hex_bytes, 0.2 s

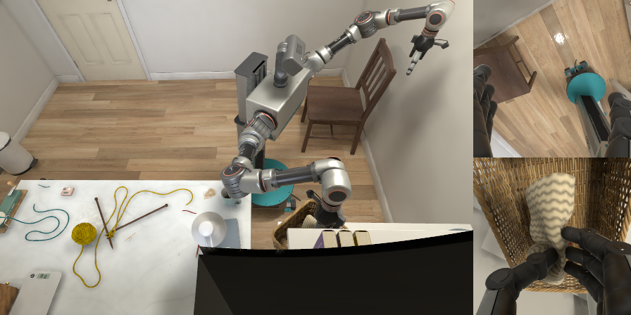R 244 922 345, 0 98 -19, 80 12 59, 5, tips 0 -1 140, 23 19 146, 0 21 143, -23 19 146. L 817 855 1157, 0 100 0, -54 0 -84, 126, tips 0 76 145, 23 -74 147, 0 -74 147, -23 -74 147. Base. Camera 1335, -5 81 59, 100 6 0

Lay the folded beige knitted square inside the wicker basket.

80F7CF90B83284E7F1FFF800800800800800800800800800800800800800800800800800800000800800800800800800800800800800800800800800800
